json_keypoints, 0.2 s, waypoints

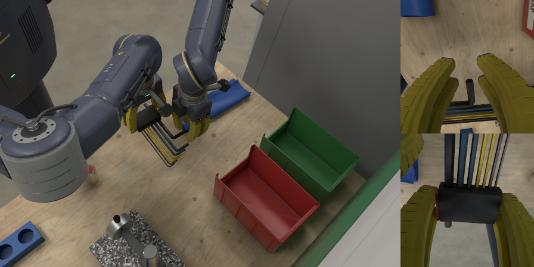R 424 10 1072, 0 0 -100, -51 -86 0, 72. L 544 26 1065, -2 -3 -100, 86 -50 0, 27. Camera 729 -487 1929, -15 51 -85, 93 37 6
{"right": {"points": [424.2, 9.6, 1192.4, 447.5, 49.0, 1072.3, 400.8, -29.9, 1072.4]}, "left": {"points": [546.4, 30.3, 1185.1, 564.7, 14.7, 1065.3, 524.1, 38.3, 1065.2]}}

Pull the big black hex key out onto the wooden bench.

{"right": {"points": [423.4, 9.6, 1193.5, 445.0, 44.6, 1073.6, 403.3, -25.9, 1073.5]}, "left": {"points": [545.4, 29.8, 1182.9, 552.3, 20.9, 1063.0, 534.9, 31.0, 1062.9]}}
